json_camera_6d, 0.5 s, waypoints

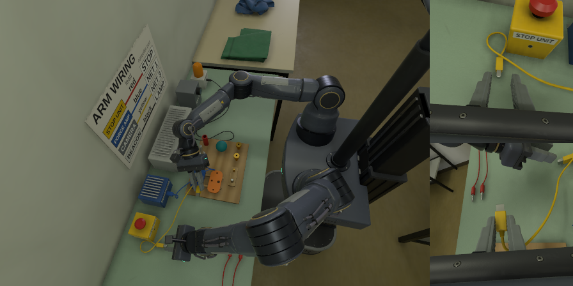R -61 164 867, 22 96 18, -90 12 42, 15. L -169 376 869, -64 33 69, 11 -85 51, 28. Base. Camera 982, -8 -52 -85
{"right": {"position": [-0.061, 0.164, 0.867], "rotation": [-0.383, 0.257, -0.887, -0.898, 0.122, 0.423], "gripper": 0.015}, "left": {"position": [-0.169, 0.376, 0.869], "rotation": [-0.759, -0.406, -0.509, 0.112, -0.851, 0.512], "gripper": 0.028}, "base": [0.000, 0.000, 0.000]}

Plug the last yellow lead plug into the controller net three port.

{"right": {"position": [-0.061, 0.165, 0.867], "rotation": [-0.383, 0.256, -0.888, -0.898, 0.122, 0.422], "gripper": 0.000}, "left": {"position": [-0.198, 0.403, 0.910], "rotation": [-0.762, -0.397, -0.512, 0.099, -0.852, 0.514], "gripper": 0.020}, "base": [0.000, 0.000, 0.000]}
